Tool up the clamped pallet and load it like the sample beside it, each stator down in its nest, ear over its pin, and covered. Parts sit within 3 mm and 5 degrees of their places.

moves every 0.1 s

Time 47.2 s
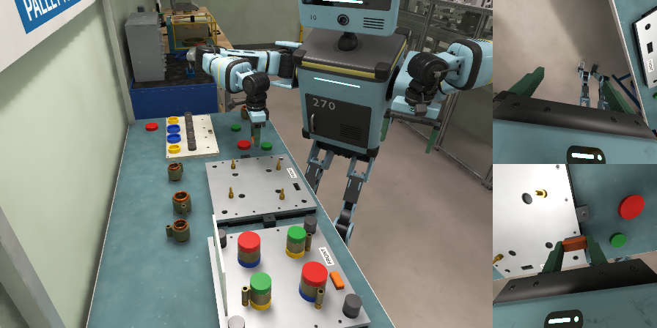C533 R506648511500600501481500598043e458590576 L609616451500600500417500556110e685559464

R536501453
R535500453e524496444
R535502453e528496447
R536504453499500501500
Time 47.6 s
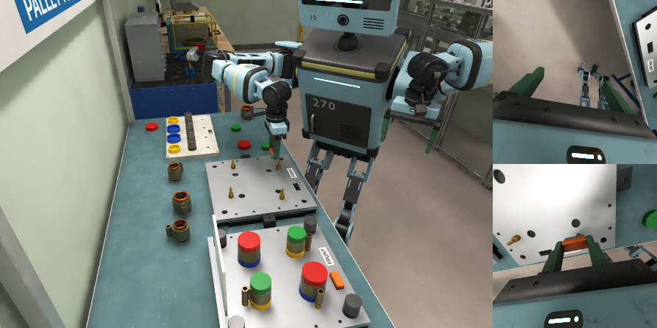C533 R520649493500600501482499598043e469589550 L609616451500600500417500556110e685559464

R536508453
R534512454
R529517461
R520522472
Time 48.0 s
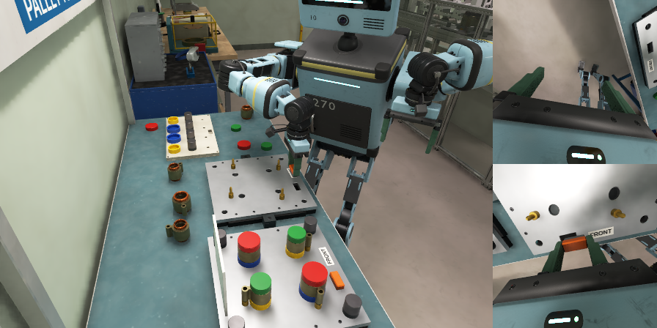C533 R537655473500600501482499598043e484592531 L609616451500600500417500556110e685559464

R511522483
R503518493
R499512499
hold
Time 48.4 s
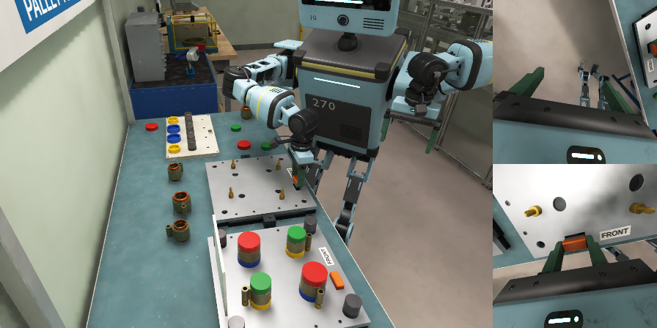C533 R539662470500600500482500598043e488597527 L609616451500600500417500556110e685559464

hold
hold
R499501500
R500502501
R500504501500499500500
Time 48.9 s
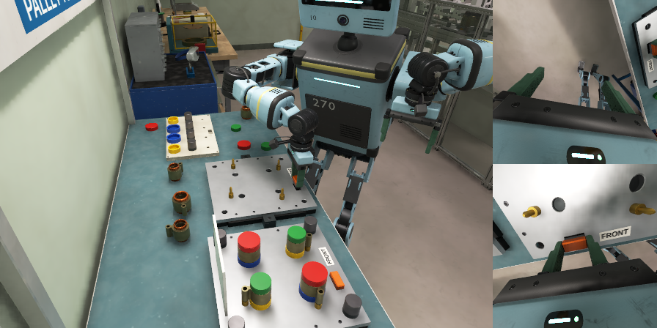C533 R538662470500600500481500598043e488597527 L609616451500600500417500556110e685559464

R500505500
R500505500
R500505500
R500505500
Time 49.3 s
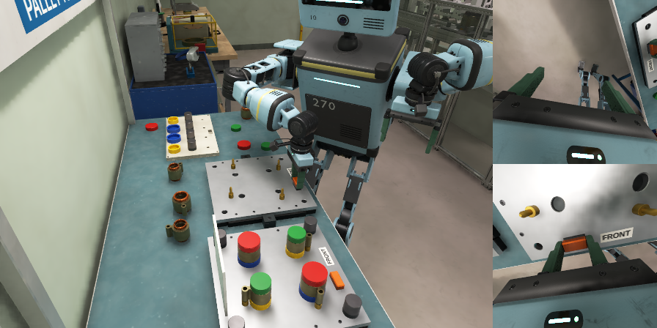C533 R539664470500600500481500598043e488598527 L609616451500600500417500556110e685559464

R499507500
R499506500
R499505500
R499504500
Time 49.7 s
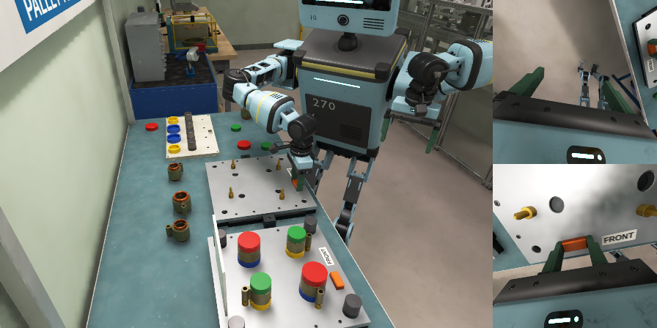C533 R539667470500600500481500598043e488600527 L609616451500600500417500556110e685559464

hold
hold
R500500500500500500500
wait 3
R500500500500500500514
R500500500500500500513
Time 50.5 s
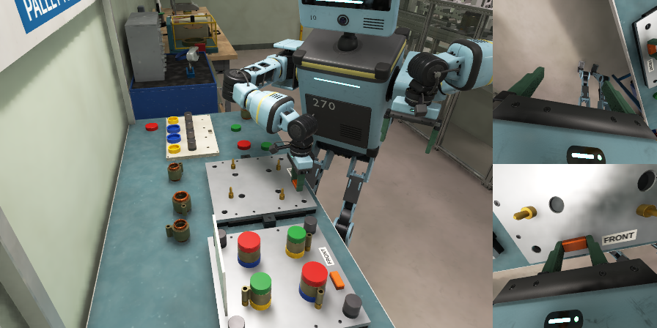C533 R539667470500600500481500598048e488600527 L609616451500600500417500556110e685559464

hold
hold
hold
R500495500
R499488500
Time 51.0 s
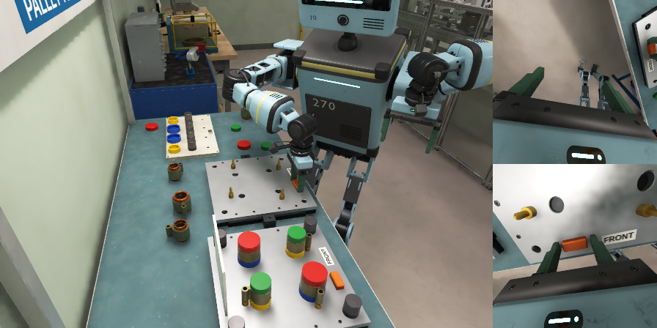C533 R539666470500600500481500598056e488600527 L609616451500600500417500556110e685559464

R494479504
R488474511
R475476523
R462483534
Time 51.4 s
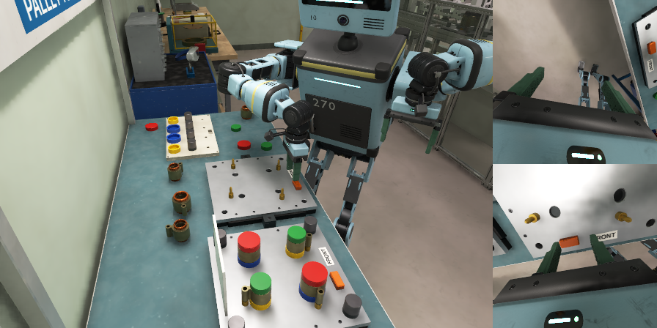C533 R533656475500600499481501598056e482594533 L609616451500600500417500556110e685559464

R455490541
R453495543501500500500
R453498542e469497551
R453500542e471498557
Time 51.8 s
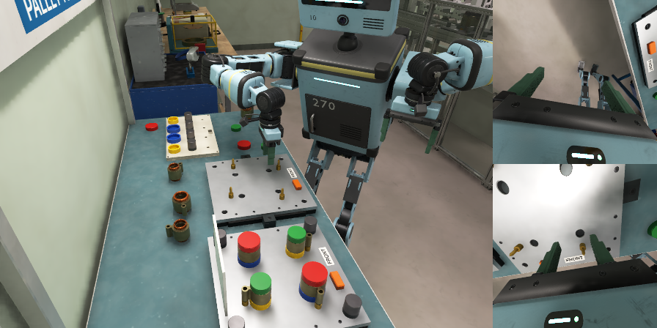C533 R515653491500600499481501598056e466593554 L609616451500600500417500556110e685559464

R453500543e476502558
R453501543e481504559
R453500542e486505560
R454500541e492503558
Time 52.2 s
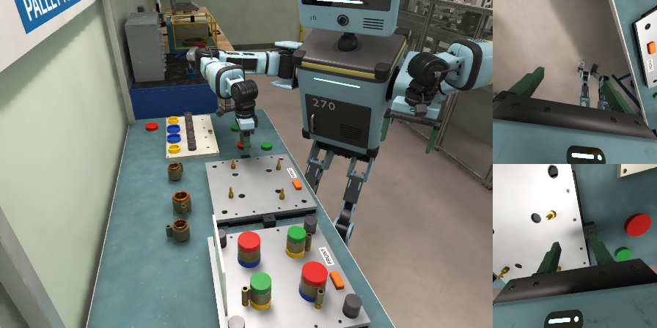C533 R492653512500600499481501598056e457594581 L609616451500600500417500556110e685559464

R454501541
R454500542
R454501542
R453500542
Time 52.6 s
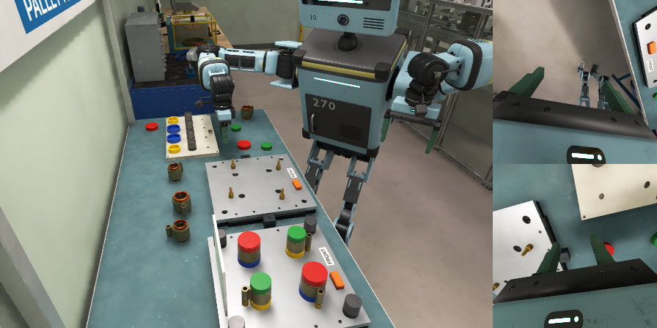C533 R471653531500600500481500598056e457597607 L609616451500600500417500556110e685559464

R453500541
R453500541
R453502541
R454504540
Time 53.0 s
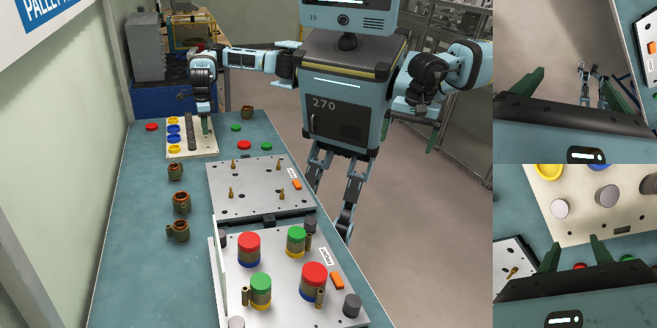C533 R454653547500600500481500598056e462600625 L609616451500600500417500556110e685559464

R460506535
R469509528
R479510518
R488510510
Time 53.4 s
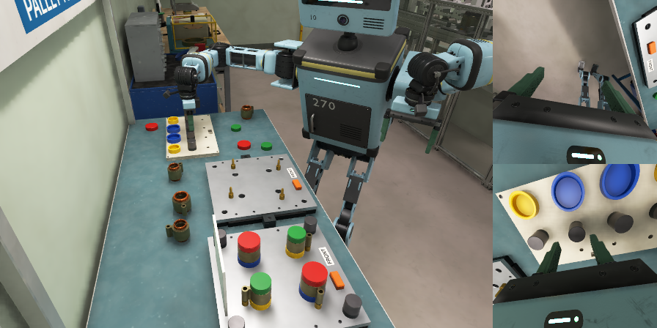C533 R437657562500600500481500598056e466601633 L609616451500600500417500556110e685559464

R495507505500500500500
hold
R500500500
hold
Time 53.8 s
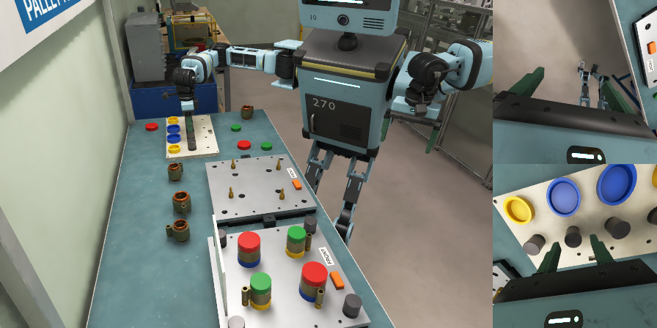C533 R436659563500600500481500598056e466602634 L609616451500600500417500556110e685559464

R500500499500500500493
R500510499
R500522498
R500524498
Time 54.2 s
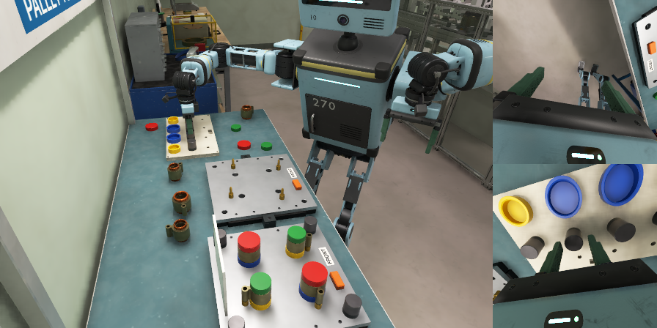C533 R436663563500600500481500598049e466602633 L609616451500600500417500556110e685559464

R500518498
R500510500
R500504500
hold
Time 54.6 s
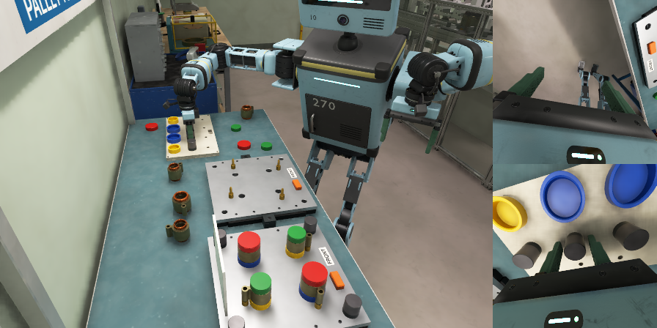C533 R435669562500600500481500598049e466602632 L609616451500600500417500556110e685559464

R500500500
R500500500500500500460
R500500500500500500460
R500500500500500500460
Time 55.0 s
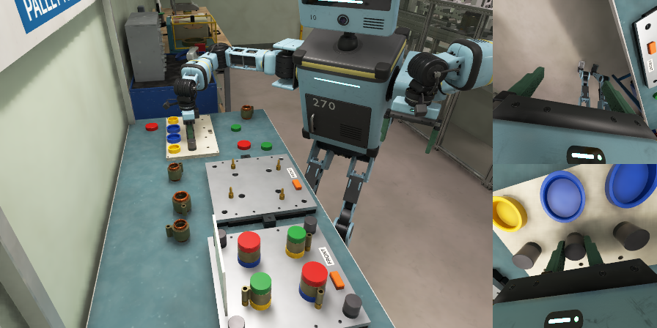C533 R435669562500600500481500598034e466602632 L609616451500600500417500556110e685559464

R500500500500500500490
R500499500500500500490
R500494500500500500490
R500486500
R504478495
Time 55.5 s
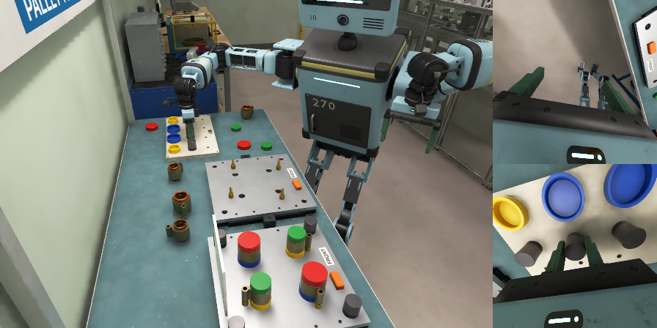C533 R435666562500600500481500598035e466602633 L609616451500600500417500556110e685559464

R511473489
R523479476
R535490463
R543496455e485494467
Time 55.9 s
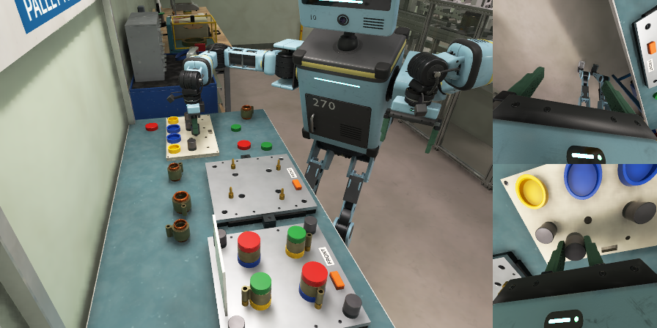C533 R445658552500600500481500598035e463601627 L609616452500600500417500556110e685559464

R544498454e486492463
R543498455e487492458
R545500455e489492453
R544499455
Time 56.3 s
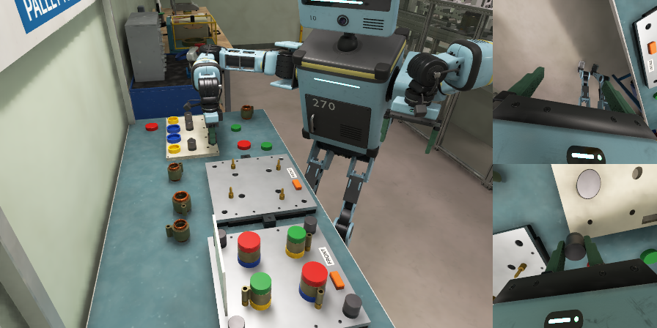C533 R464658532500600500481500598035e457598608 L609616451500600500417500556110e685559464

R543498455
R543500455
R543499454e503495441
R544499455e508493440
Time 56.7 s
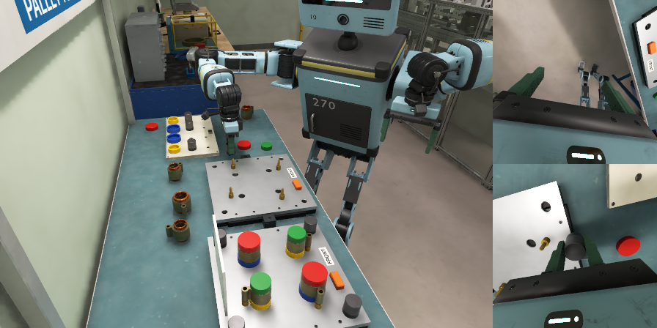C533 R481658514500600500481500598035e457596584 L609616451500600500417500556110e685559464

R544498455
R543498454
R542500455
R543500455
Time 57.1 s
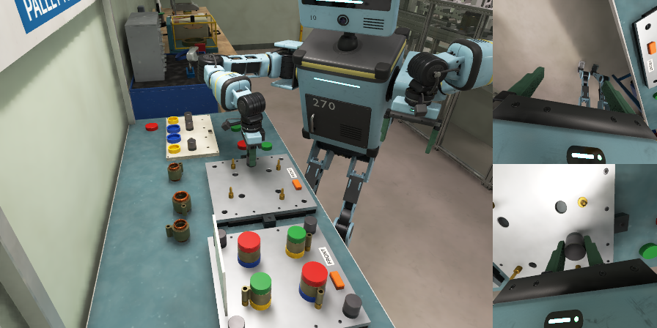C533 R502658492500600500481500598035e464596558 L609616451500600500417500556110e685559464

R544499454e531498447
R543499454500500501500
R543498454
R543499455499500500500
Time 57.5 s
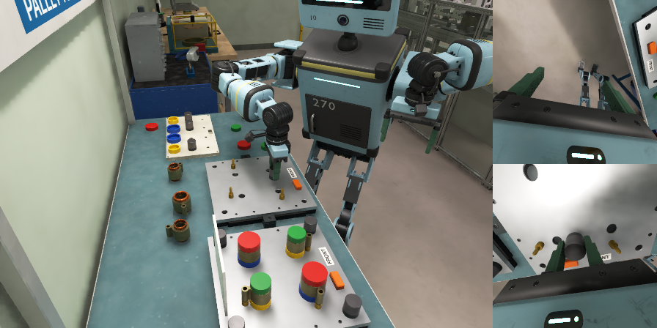C533 R522658472500600501481499598035e479596535 L609616451500600500417500556110e685559464

R542500455
R535501461
R529501468
R520502478
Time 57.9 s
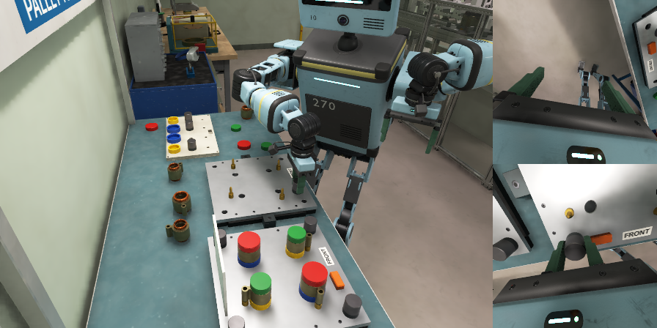C533 R538659455500600501481499598035e498598520 L609616451500600500417500556110e685559464

R512503486
R504503493
R500501497
hold
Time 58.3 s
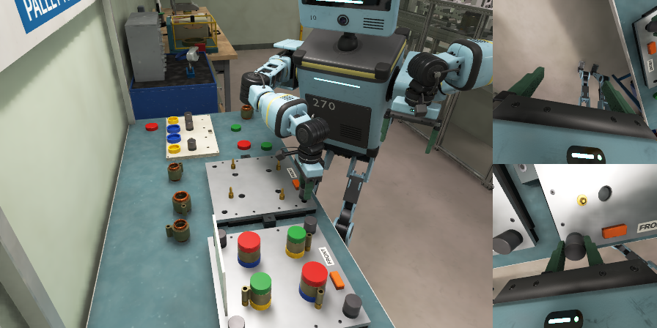C533 R542660451500600500481500598035e504599518 L609616451500600500417500556110e685559464

hold
hold
R500500501
R501502501
R501504500
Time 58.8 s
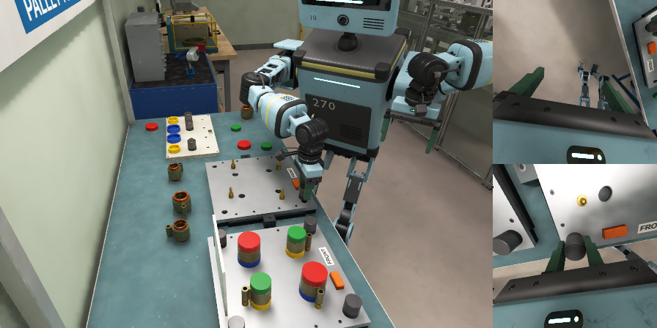C533 R542661451500600500481500598035e503600518 L609616451500600500417500556110e685559464

R500504500
R500503500
R500503501
R500504501
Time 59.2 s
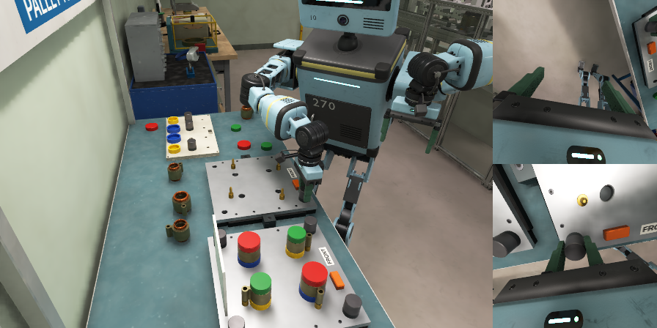C533 R542663451500600500481500598035e504601518 L609616451500600500417500556110e685559464

R500504500
R499504500
R499504500
hold
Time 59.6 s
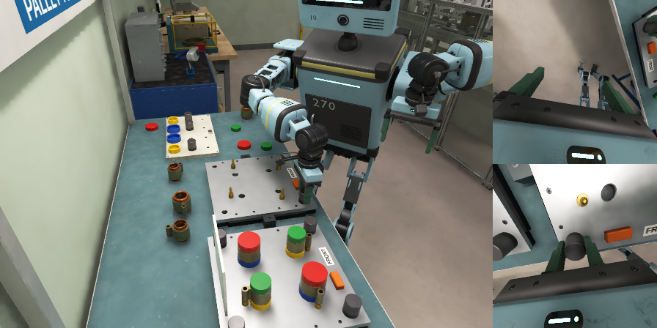C533 R542665451501600500481500598035e504602518 L609616451500600500417500556110e685559464

hold
R499501499500500501514
hold
hold
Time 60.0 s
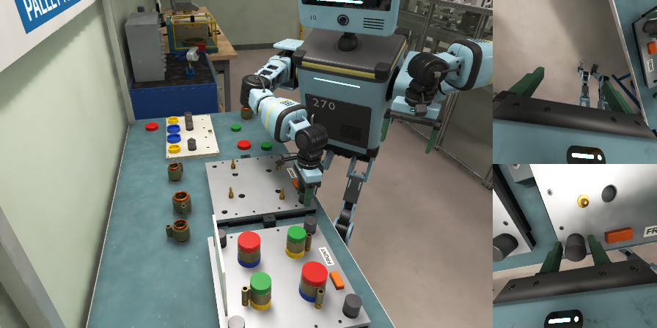C533 R542665451500600500481500598049e504602517 L609616451500600500417500556110e685559464

hold
R501499501
R501494501
R500486500
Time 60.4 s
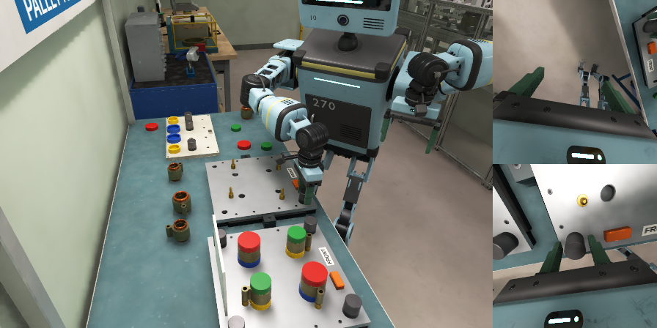C533 R542663451500600500481500598049e504601517 L609616451500600500417500556110e685559464

R500475500
R499467501
R486471516
R470484536500501500500e456485527
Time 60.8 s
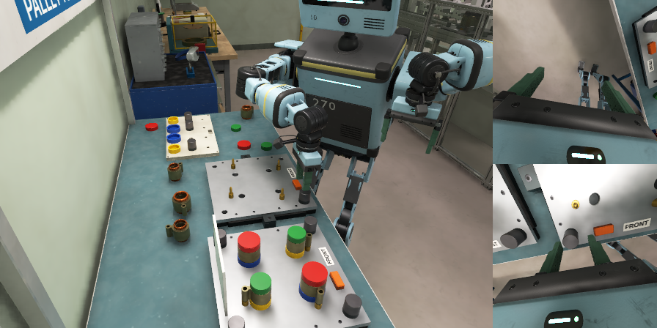C533 R538651456499600500481500598049e500595520 L609616451500600500417500556110e685559464

R460494547e446488538
R459498549500501499500e449494541
R460501550501502499500
R460500550
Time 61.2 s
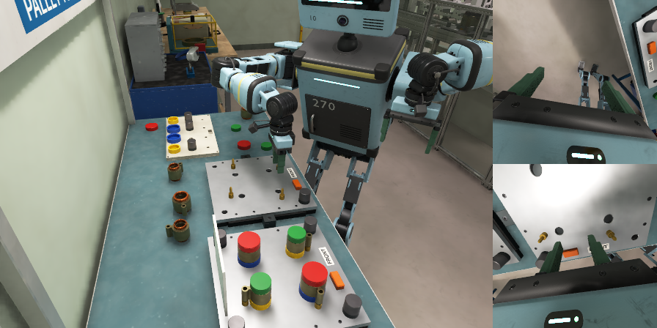C533 R520650477500600499483501599049e478592537 L609616451500600500417500556110e685559464

R460500549501501500500
R460501549501501500500
R459501550501501500500
R460500549501502500500e476500558
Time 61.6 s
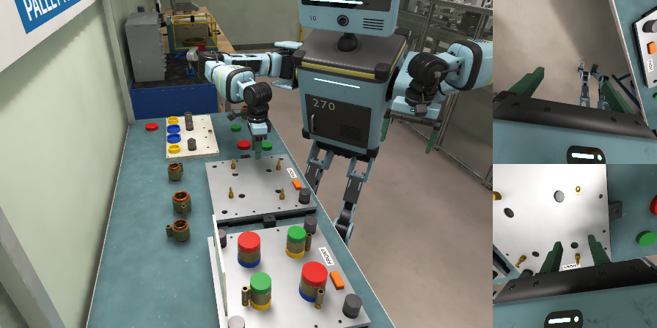C533 R505650495500600499484501599049e463593560 L609616451500600500417500556110e685559464

R461501549e481499560
R460501549501501500500
R460501549501501500500
R461500548501502500500
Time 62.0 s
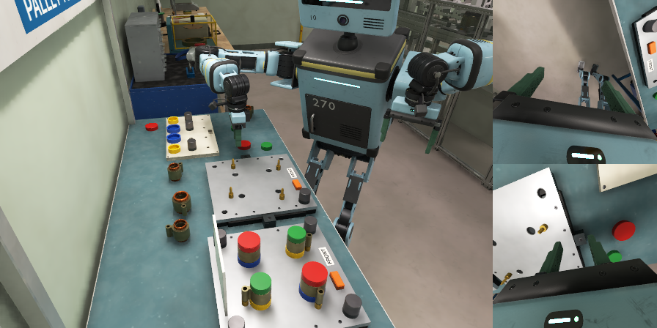C533 R488650516500600499487501599049e456594587 L609616451500600500417500556110e685559464

R460500548
R460500548500501500500
R460500547500501500500
R461500547501502500500
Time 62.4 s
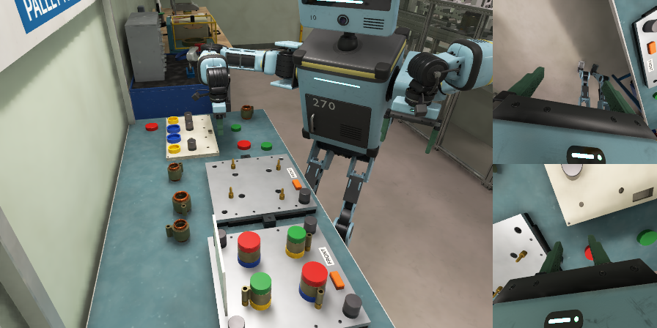C533 R470650538500600499489501599049e459598615 L609616451500600500417500556110e685559464

R461500547
R460500548
R460501547500501501500
R460502548500502501500
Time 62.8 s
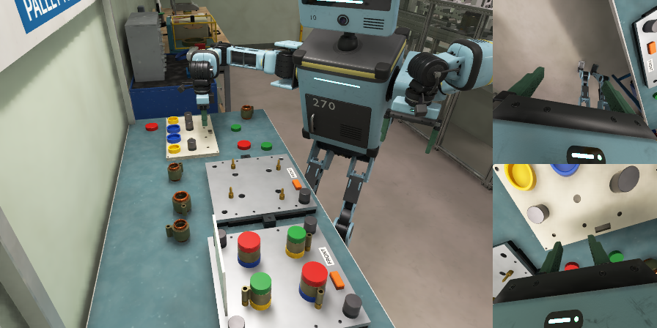C533 R450651562500600499491501600049e467601635 L609616451500600500417500556110e685559464

R460504547e518507529
R462507545501501500500e516509523 Le500502499
R467511539501502500500
R474513530
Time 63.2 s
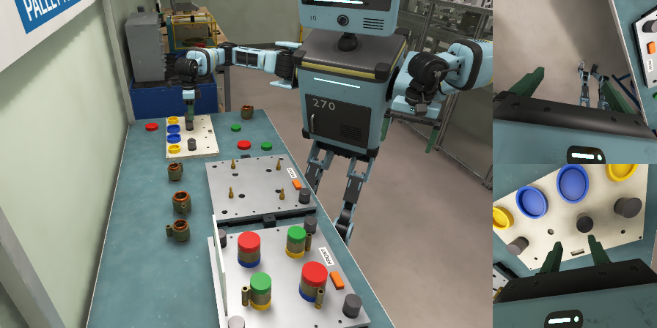C533 R436653579500600500493500600049e474604645 L609616451500600500417500556110e685559464

R483515520
R490512511500501501500
R496507504
hold
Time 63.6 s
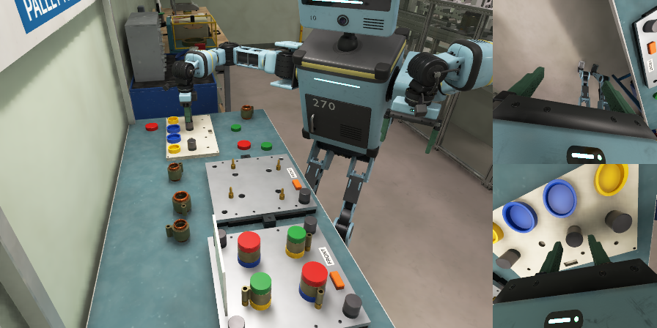C533 R431659585500600500494500600049e476604648 L609616451500600500417500556110e685559463

hold
R500500500
hold
R500505500
R500516499
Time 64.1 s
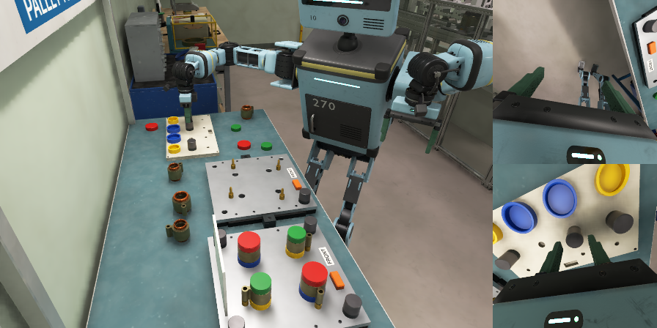C533 R431660585500600500494500600049e476604648 L609616451500600500417500556110e685559463

R499524500
R499522500
R500515500
R500507500
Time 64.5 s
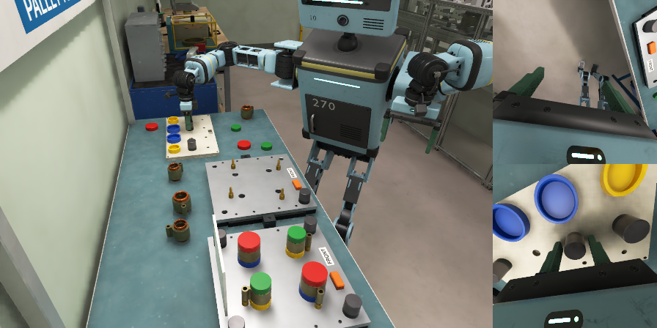C533 R431669584500600500494500600049e476604647 L609616451500600500417500556110e685559463

hold
hold
R500500500500500499460
R500500500500500499460
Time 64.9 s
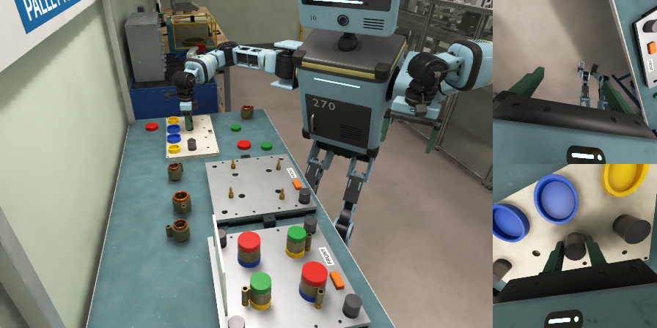C533 R431669584500600500494500600040e475604647 L609616451500600500417500556110e685559463

R500500500500500500460
hold
hold
R500495500
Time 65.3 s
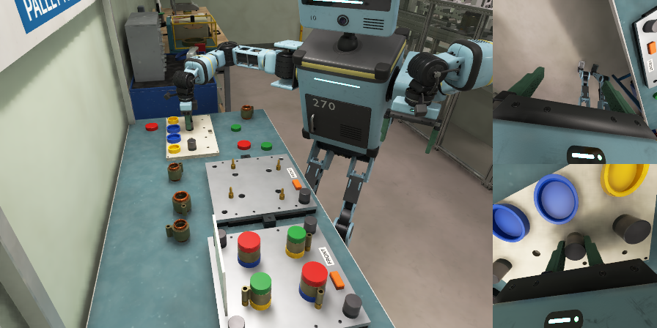C533 R431669584500600500494500600034e475604647 L609616451500600500417500556110e685559463

R500488500
R503479493
R507473485
R513474470
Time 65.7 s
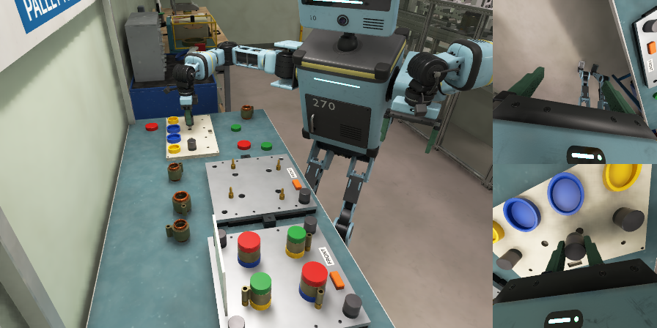C533 R432661582500600500494500600034e475604646 L609616451500600500417500556110e685559463

R519480456
R522487448
R523492447
R524495447
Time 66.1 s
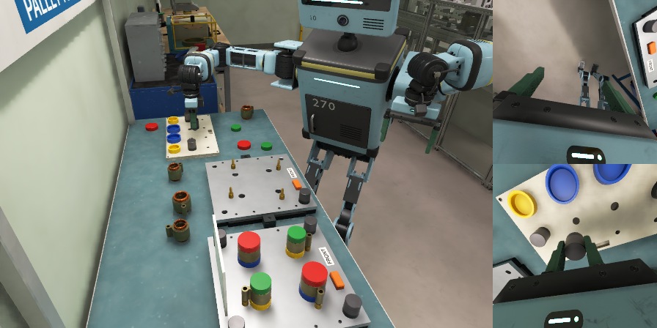C533 R443655557500600500494500600034e466602633 L609616451500600500417500556110e685559463

R524497447e480492458
R523499447e483491456
R523498447e485490451
R524500448e488493449
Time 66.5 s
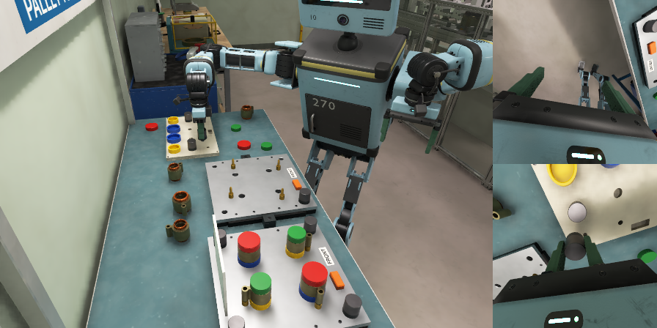C533 R453655534500600500494500600034e458598614 L609616451500600500417500556110e685559463

R523499447e492492449
R523501447
R522503449
R520507456500500500500
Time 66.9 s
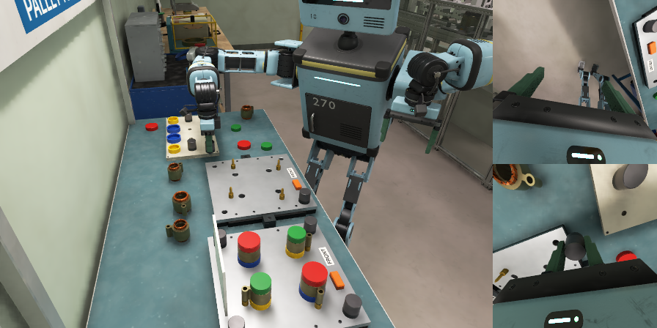C533 R463656511500600500494500600034e456596591 L609616451500600500417500556110e685559463

R516507464
R510508476
R505508487
R502505495
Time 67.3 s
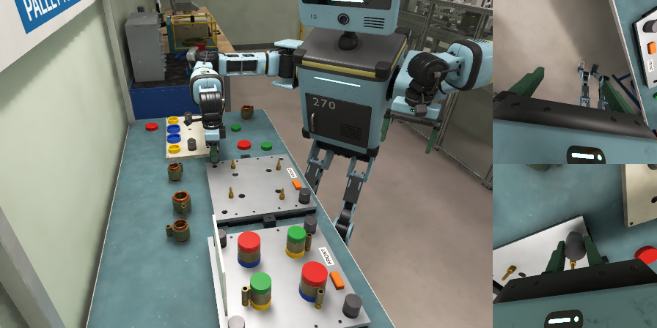C533 R467660502500600500494500600034e457597578 L609616451500600500417500556110e685559463

R501502499
hold
hold
hold
R498500499
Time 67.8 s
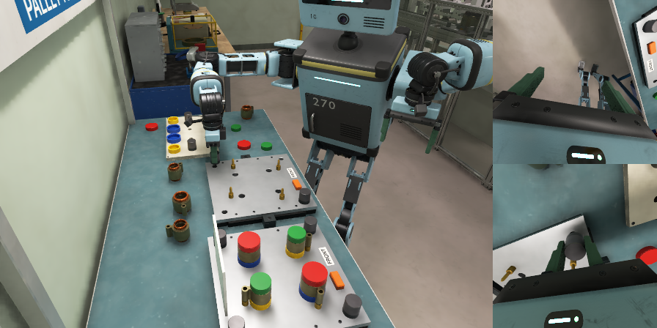C533 R467660502500600500494500600034e457598578 L609616451500600500417500556110e685559463

R497501498
R498503498
R500504499
R501504500
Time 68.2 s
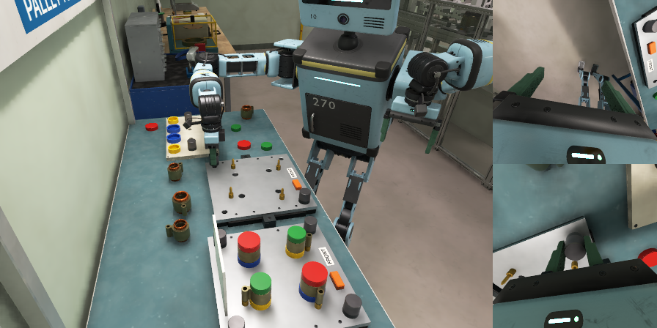C533 R466662501500600500494500600034e458598577 L609616451500600500417500556110e685559463

R501503500
R500503500
R500504500
R500504500
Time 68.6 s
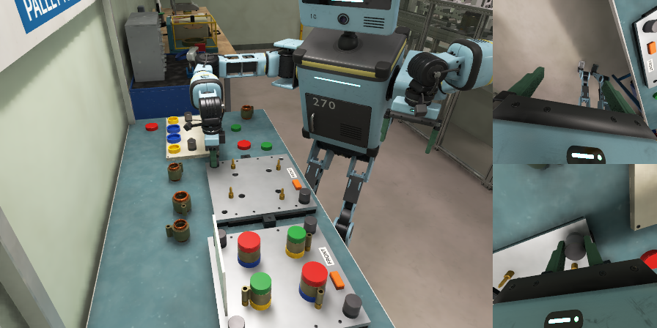C533 R466664501500600500494500600034e458599577 L609616451500600500417500556110e685559463

R500504500
hold
hold
R500501500500500500515
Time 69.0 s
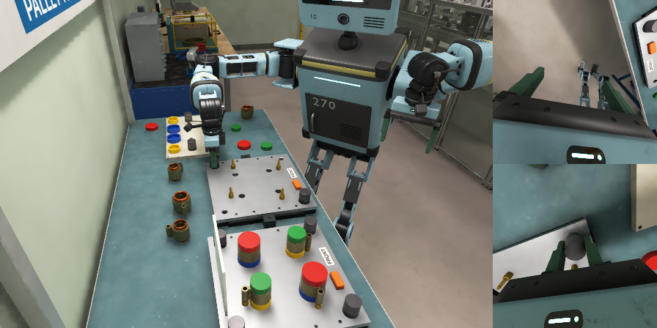C533 R466665501500600500494500600035e458600577 L609616451500600500417500556110e685559463

hold
hold
hold
hold
R500494500
